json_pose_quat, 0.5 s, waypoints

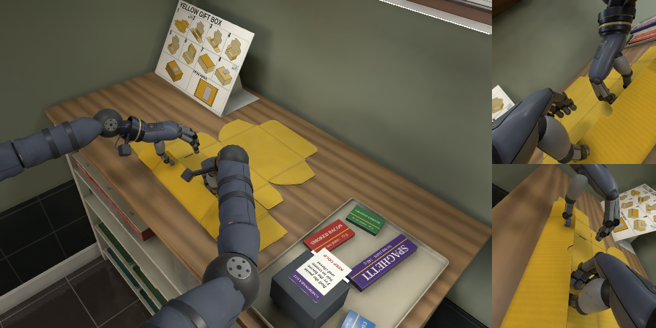R 721 -54 899, 3 3 -100, 64 77 4, 12, tips 15 34 125, 21 61 125, 4 61 125, -12 61 122, -28 63 109. L 757 59 951, 29 -29 -91, -64 65 -41, 63, tips 14 -8 125, 21 -86 126, 4 -86 125, -12 -87 122, -28 -89 109. Base. Camera 76 -450 1653, 68 31 -66, 44 -90 3
{"right": {"position": [0.721, -0.054, 0.899], "rotation": [0.011, 0.342, 0.940, 0.018], "gripper": 0.012, "thumb": [0.015, 0.034, 0.125], "index": [0.021, 0.061, 0.125], "middle": [0.004, 0.061, 0.125], "ring": [-0.012, 0.061, 0.122], "little": [-0.028, 0.063, 0.109]}, "left": {"position": [0.757, 0.059, 0.951], "rotation": [0.079, -0.371, 0.905, -0.194], "gripper": 0.063, "thumb": [0.014, -0.008, 0.125], "index": [0.021, -0.086, 0.126], "middle": [0.004, -0.086, 0.125], "ring": [-0.012, -0.087, 0.122], "little": [-0.028, -0.089, 0.109]}, "base": [0.000, 0.000, 0.000]}

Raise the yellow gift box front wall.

{"right": {"position": [0.720, -0.054, 0.877], "rotation": [0.005, 0.345, 0.938, 0.015], "gripper": 0.019, "thumb": [0.022, 0.027, 0.126], "index": [0.021, 0.060, 0.126], "ring": [-0.012, 0.062, 0.122], "little": [-0.028, 0.064, 0.109]}, "left": {"position": [0.743, 0.067, 0.959], "rotation": [0.079, -0.369, 0.905, -0.197], "gripper": 0.054, "thumb": [0.013, -0.017, 0.124]}}
